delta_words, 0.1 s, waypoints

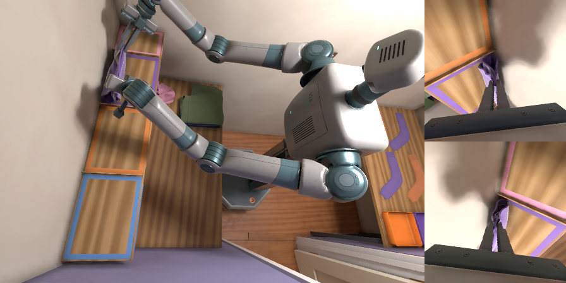R -256 718 668, -55 74 -38, 80 60 0, 11. L -255 723 484, -50 67 55, -80 -60 1, 8. Base. Camera 1202, 16 92 35, 98 -17 0

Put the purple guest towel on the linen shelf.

R right 28 down 34 away 1 tipright 1 close 4 L right 27 down 33 tipright 1 close 2 B500501500
